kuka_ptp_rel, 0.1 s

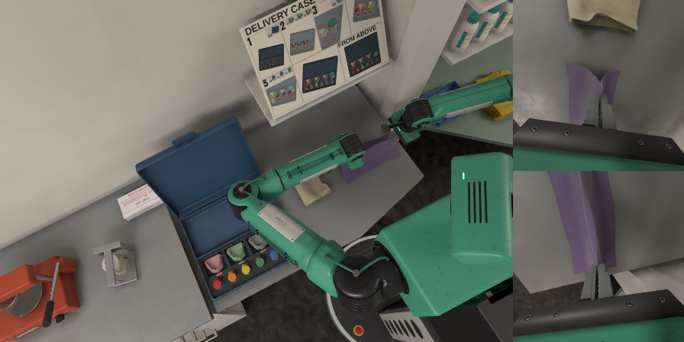R joints 73 53 -95 125 -116 71 -15, 472 -187 87, 16 13 -98, 99 0 16, 2. L joints 73 25 -94 115 61 -78 1, 474 0 87, 16 -15 -98, 99 0 16, 2. Torso joints 733. Base. Camera 56 383 1365, 39 -5 -92, -43 -89 -14

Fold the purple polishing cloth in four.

R: PTP_REL {A1 0.52, A2 -0.40, A3 0.51, A4 0.03, A5 -1.08, A6 0.25, A7 0.41}
R: GRIP(1.2)
L: PTP_REL {A1 0.80, A2 0.43, A3 0.24, A4 0.28, A5 -0.78, A6 -0.29, A7 -0.24}
L: GRIP(1.8)
